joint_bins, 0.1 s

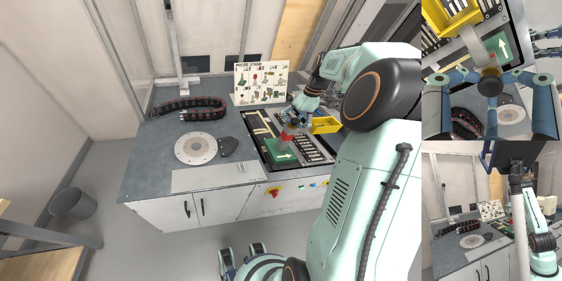R joints 28 24 75 4 73 -153, 484 -251 1071, 0 0 -100, -55 83 0, 38, tips 0 -29 133, 22 12 132, -22 14 133. Torso joints 250. Base. Camera 52 199 1497, 66 -10 -74, -14 -99 0

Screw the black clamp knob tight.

128 128 128 128 128 167 38 128 128 128 128 128 128 128 128 128 128 128 128 128
